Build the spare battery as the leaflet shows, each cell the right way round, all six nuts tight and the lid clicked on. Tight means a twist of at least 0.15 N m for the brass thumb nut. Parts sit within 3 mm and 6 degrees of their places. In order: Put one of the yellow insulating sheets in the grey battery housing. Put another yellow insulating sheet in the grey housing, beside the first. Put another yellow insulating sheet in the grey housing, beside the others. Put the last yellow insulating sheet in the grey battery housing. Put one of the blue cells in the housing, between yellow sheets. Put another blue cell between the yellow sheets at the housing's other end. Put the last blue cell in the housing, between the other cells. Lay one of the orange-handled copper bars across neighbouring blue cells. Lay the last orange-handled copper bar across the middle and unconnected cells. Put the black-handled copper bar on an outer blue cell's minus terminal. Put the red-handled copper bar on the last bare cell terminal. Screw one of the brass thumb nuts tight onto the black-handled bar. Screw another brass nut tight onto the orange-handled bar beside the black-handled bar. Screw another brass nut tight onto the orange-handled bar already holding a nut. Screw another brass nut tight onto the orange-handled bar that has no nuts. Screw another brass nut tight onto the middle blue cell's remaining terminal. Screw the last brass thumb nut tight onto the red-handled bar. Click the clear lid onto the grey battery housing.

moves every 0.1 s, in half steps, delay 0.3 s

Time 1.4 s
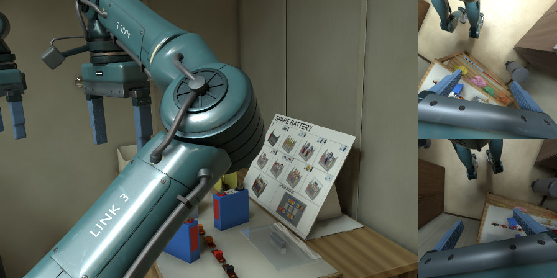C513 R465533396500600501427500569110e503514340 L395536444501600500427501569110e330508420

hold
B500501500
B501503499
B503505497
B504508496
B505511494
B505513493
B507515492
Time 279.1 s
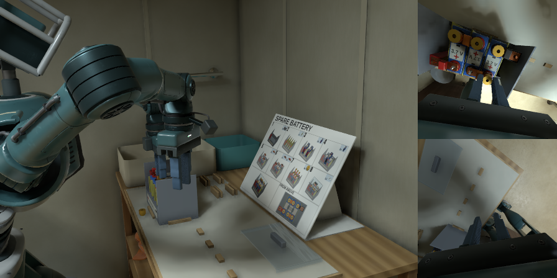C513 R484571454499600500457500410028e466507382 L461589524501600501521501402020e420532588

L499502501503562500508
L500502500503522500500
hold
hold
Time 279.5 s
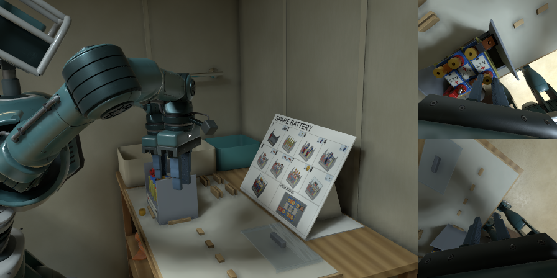C513 R484571454499600500457500410028e465507382 L461590524501600502447502415028e420534588

hold
L500498500500452500500
L500498500500406500500
L500498500500394500500e499488499
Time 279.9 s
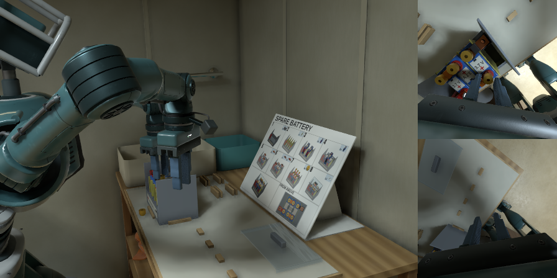C513 R484571454499600500457500410028e465507382 L461590524500600503443502418028e421534587

L500498500501392499500
L501498499501392499500
L500500500500392500500e499488499
L500500500500390500500
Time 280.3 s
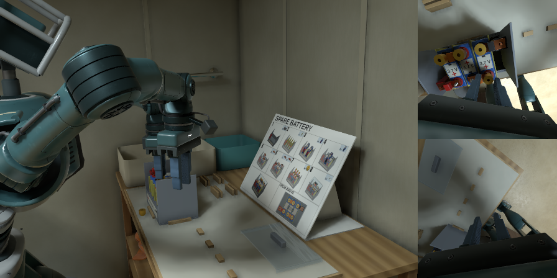C513 R484571454499600500457500410028e465507382 L461589524500600502506502400028e420532587

L500498500501392499500
L501500499501392499500e499488499
L501500499499390499500
L500500500500390500500
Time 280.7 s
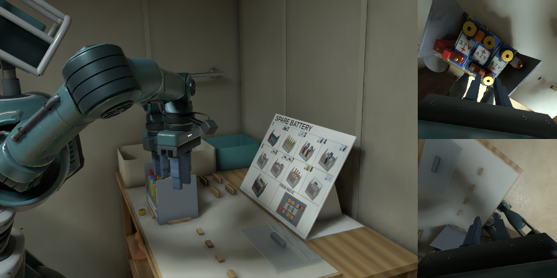C513 R484571454499600500457500410028e466507382 L461589524500600502578501437028e420530587

L500500500500390500500e499488499
L499500499500392500500
L499500499500392500500e497484497
L500500500500392500500
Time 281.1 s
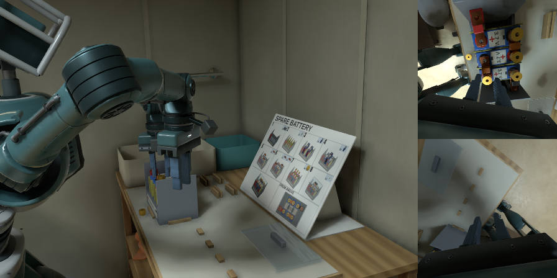C513 R484571454499600500457500410028e466507382 L461589524500600502599499515028e420527586

L500500500500392500500
L500500500500390500500e499482496
L500500500500392500500
L501500499500392500500
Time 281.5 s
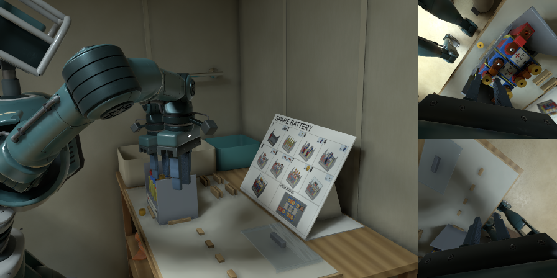C513 R484571454499600500457500410028e466507382 L461589524500600502564498577028e420525586

L501500499500392500500e497482494
L500500500500390500500
L499498499500390500500
L499500499500392500500
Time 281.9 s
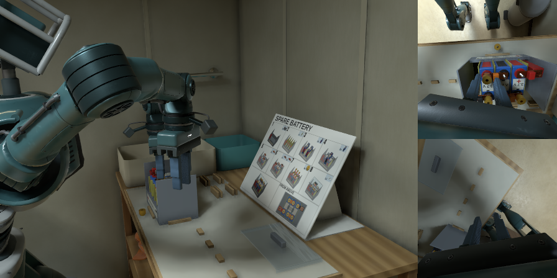C513 R484571454499600500457500410028e466507382 L461589524500600502476498597028e419521585

L500502500500392500500e497480491
L500502500500392500500
L501500499500400500500
L500500500500438500500
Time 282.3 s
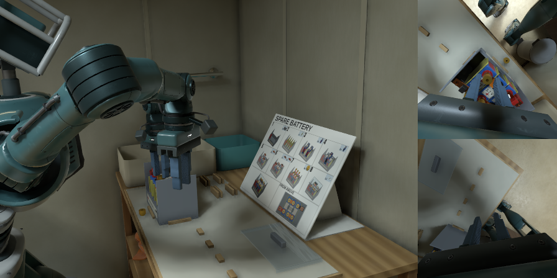C513 R484571454499600500457500410028e466507382 L461589524500600502412499547028e419517583

hold
L500500500
L500500500500500500472
hold
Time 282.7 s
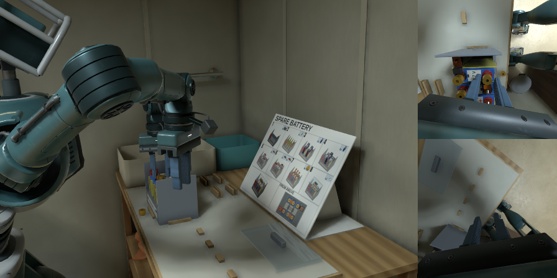C513 R484571454499600500457500410028e465507382 L461589524500600502400500491028e419515582

hold
hold
hold
hold
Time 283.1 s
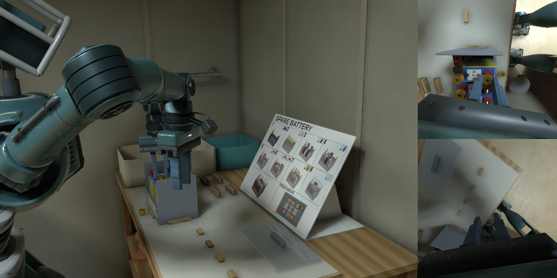C513 R484571454499600500457500410028e465507382 L461589524500600502401501489019e419515582

L500500500500544500500e501502501
L500500500500588500500
L500500500500604500500
L500500500500604500500e501516507
L500500500500602500500
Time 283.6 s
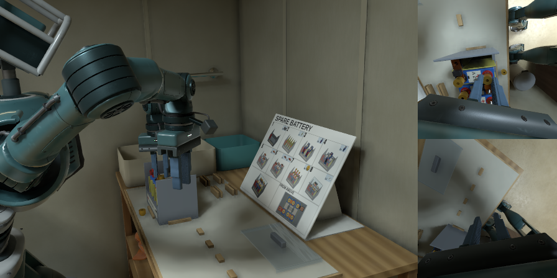C513 R484571454499600500457500410028e466507382 L461589524500600502403500522019e419516583

L500502500500602500500
L500502500500604500500e500512506
L501502501500604500500
L500502503500604500500
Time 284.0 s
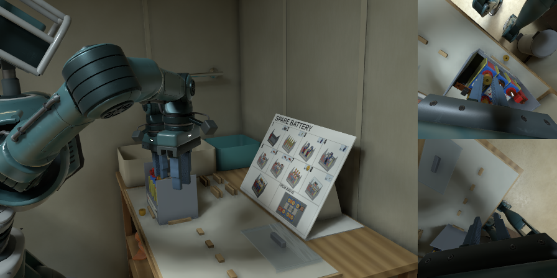C513 R484571454499600500457500410028e466507382 L461589524501600502439499579019e419519584

L500502503500604500500
L500502500501604501500e503512503
L500502500501604501500
L500502503501604501500
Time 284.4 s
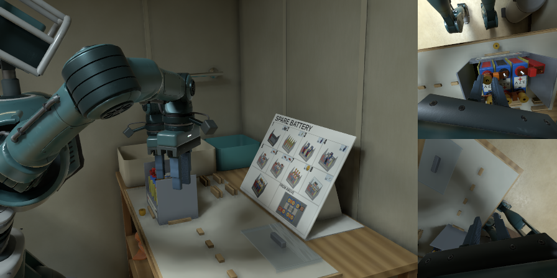C513 R484571454499600500457500410028e465507382 L461589524501600502524498597019e419524586

L500502503500602500500e500510503
L499502501500602500500
L500502500500604500500
L499502501501604501500e503508500
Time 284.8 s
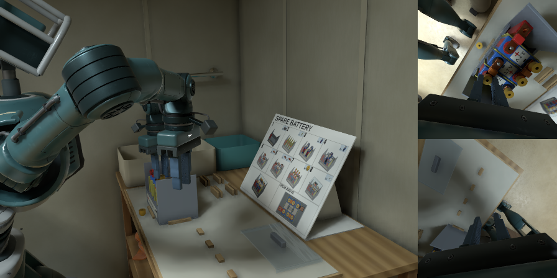C513 R484571454499600500457500410028e465507382 L461589524501600502586498551019e420527586

L499502501501604501500
L499502501501604501500
L499502501500604503500e501508501
L500502503500604503500
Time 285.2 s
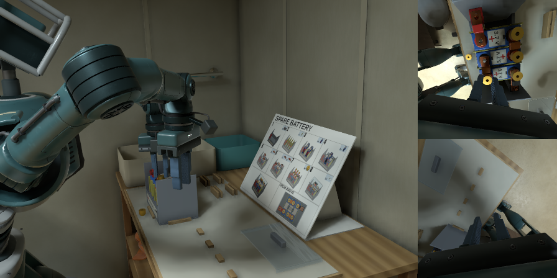C513 R484571454499600500457500410028e465507382 L461589524501600502599499484019e420528587

L500502503500604500500
L499502501500604500500
L499502501501606501500e501508501
L499502501501608501500
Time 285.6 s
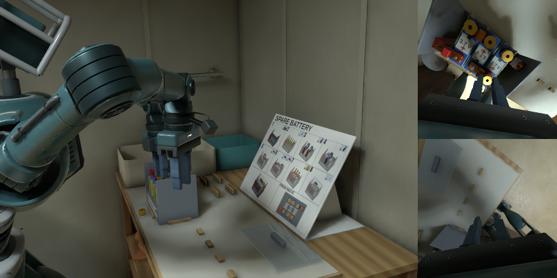C513 R484571454499600500457500410028e466507382 L461590524501600502550501413019e420532587

L500502503501600501500e501502499
L500502503500562500500
hold
L500500503
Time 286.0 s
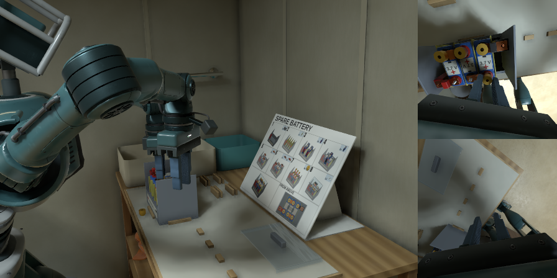C513 R484571454499600500457500410028e466507382 L461590524501600502484502401021e421533587

hold
L500500503501504501500
L500500503501526501500
L500500503500544500500
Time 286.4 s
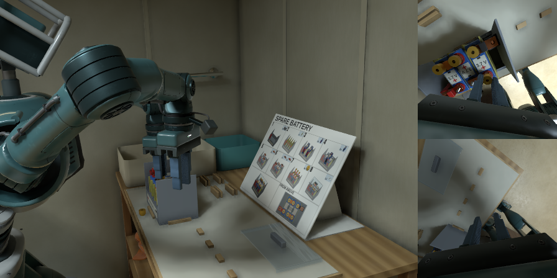C513 R484571454499600500457500410028e465507382 L461590524501600502465502406019e420533587

L501500501501534499500
hold
L501500501
L501500501500504500500
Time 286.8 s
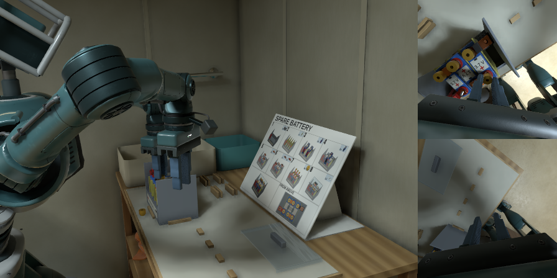C513 R484571454499600500457500410028e465507382 L461590524500600502446502416020e421534587

hold
hold
L501500501501502499514
L501500501501502499509
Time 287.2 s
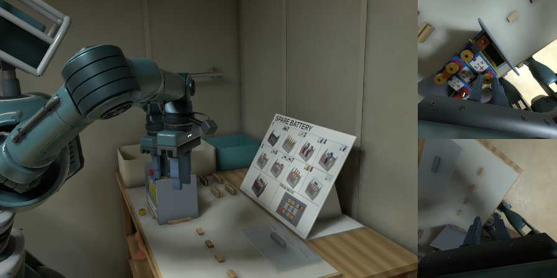C513 R484571454499600500457500410028e465507382 L461590524500600502445502417020e421534587

L501500501500500500500
L500500500
hold
hold
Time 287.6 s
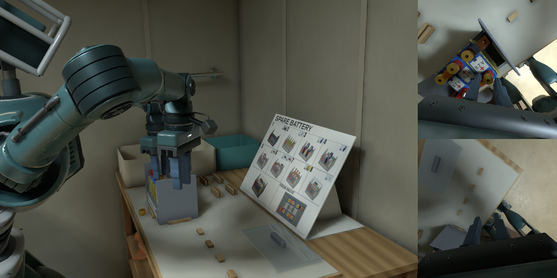C513 R484571454499600500457500410028e465507382 L461590524500600502444502417029e421534587

hold
L500486500
L497468500500496500500
L487454501500478497500
L476454504502458493507
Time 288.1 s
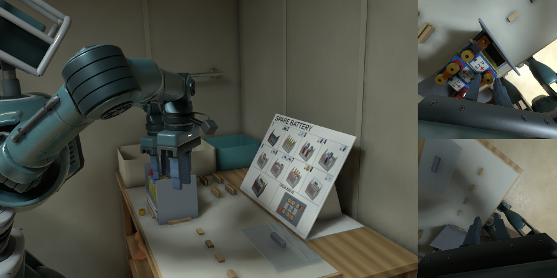C513 R484571454499600500457500410028e465507382 L461589524500600502444502417029e421534587

L463486508502436490500e473476515
L453522509500420489500e469486519
L449544511499414487500e471504519
L452556511499416487500
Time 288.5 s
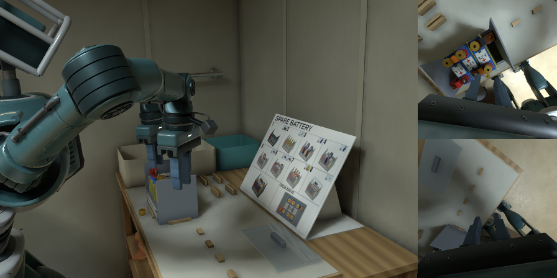C513 R484571454499600500457500410028e466507382 L456581525505600504472505404036e416529590

L460572508499432490500
L473584504497452491500
L486588503499474496500
L494582503
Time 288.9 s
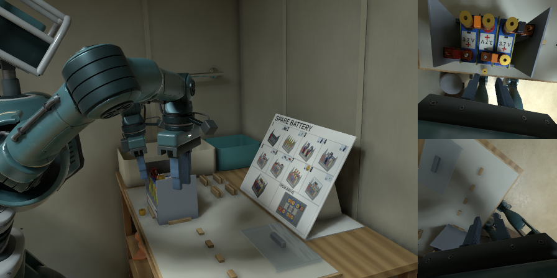C513 R484571454499600500457500410028e466507382 L446594527512599507531503405036e412532594

L500560500
L500536500
L499518499
L500508500
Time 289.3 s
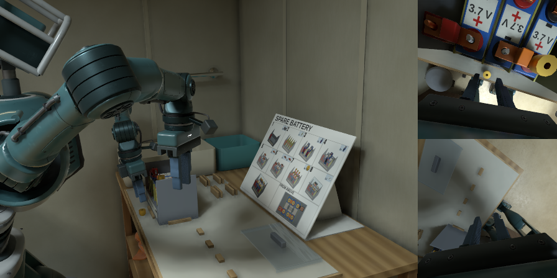C513 R484571454499600500457500410028e466507382 L444611528513599508542502409036e413542594

hold
hold
L500500500
hold
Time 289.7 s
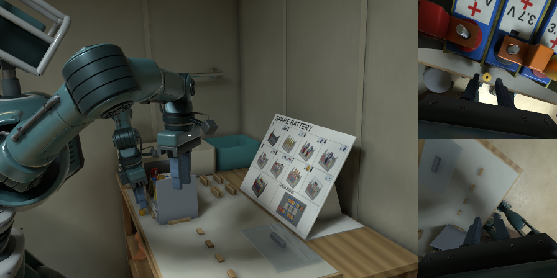C513 R484571454499600500457500410028e466507382 L444613528514599508542502409036e414543594

hold
L500510500
L497520500
L497522500
L500520500497500500500
L500512500
Le501494499
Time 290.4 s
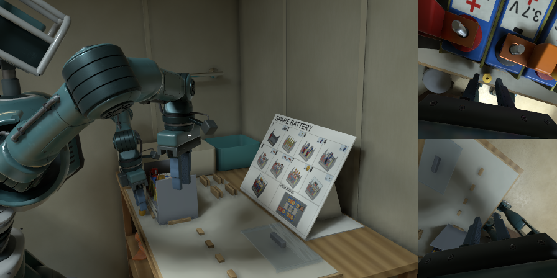C513 R484571454499600500457500410028e466507382 L444616528513599508542502409036e414545594

L500500500
L500500500500500500464
L500500500
hold
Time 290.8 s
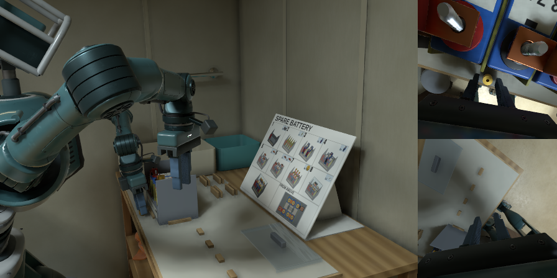C513 R484571454499600500457500410028e465507382 L444618528513599507542501409036e414545594

hold
hold
hold
L500482500
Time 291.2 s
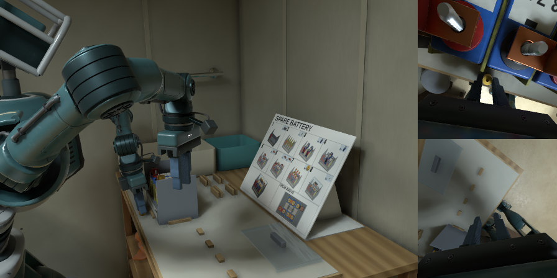C513 R484571454499600500457500410028e465507382 L444618528513599507542501409021e414545594

L500460500
L501432499500498500500
L503412500500492500500
L506412503494464500500
L507426504489434500500
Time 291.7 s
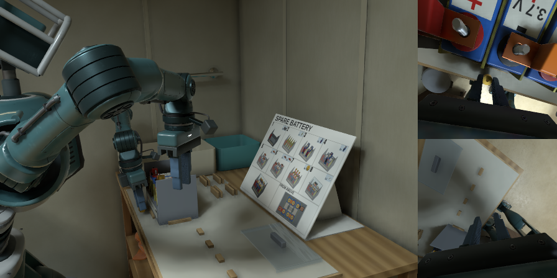C513 R484571454499600500457500410028e465507382 L444612528513599507542501409020e413541594

L510450504487414498500e489476506
L511472503487406498500e493484504
L513482504484402498500e491492503
L511482506486402500500e491492503
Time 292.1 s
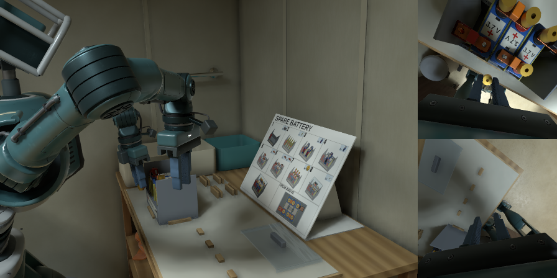C513 R484571454499600500457500410028e466507382 L445595528512599506571495430020e410533595

L510480504486404503500e494490500
L511480503486402503500
L513482504487402501500
L510482504489402503500
